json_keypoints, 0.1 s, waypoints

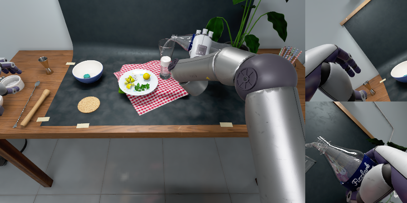R 784 -127 218, 86 -13 -50, 47 -20 86, 37, tips 18 28 135, 26 84 137, 5 78 137, -15 83 133. L 508 509 229, 66 7 -75, -74 -7 -67, 42, tips 16 -23 137, 25 -80 138, 5 -81 138, -15 -81 134. Camera 74 13 635, 67 5 -74, 7 -100 -1
{"right": {"points": [681.6, -111.3, 278.2, 770.7, -121.4, 193.6, 797.7, -132.8, 242.6], "thumb": [17.9, 27.6, 135.1], "index": [25.5, 84.3, 137.2], "middle": [5.5, 78.1, 136.6], "ring": [-14.6, 82.6, 133.2]}, "left": {"points": [428.9, 500.3, 318.1, 485.6, 506.9, 208.2, 531.2, 511.2, 249.2], "thumb": [16.1, -22.7, 136.9], "index": [25.1, -80.3, 138.1], "middle": [5.5, -81.1, 137.7], "ring": [-14.5, -81.3, 133.7]}}

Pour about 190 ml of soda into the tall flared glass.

{"right": {"points": [681.5, -111.1, 280.0, 773.6, -122.7, 201.0, 793.9, -131.2, 237.3], "thumb": [19.6, 59.4, 125.1], "index": [23.6, 63.7, 133.7], "middle": [5.5, 70.5, 134.4], "ring": [-14.7, 79.1, 132.7]}, "left": {"points": [429.4, 500.3, 318.8, 485.0, 506.6, 208.1, 531.8, 510.6, 249.7], "thumb": [16.2, -22.5, 136.9], "index": [25.1, -79.4, 138.1], "middle": [5.5, -81.3, 137.8], "ring": [-14.7, -81.4, 133.7]}}
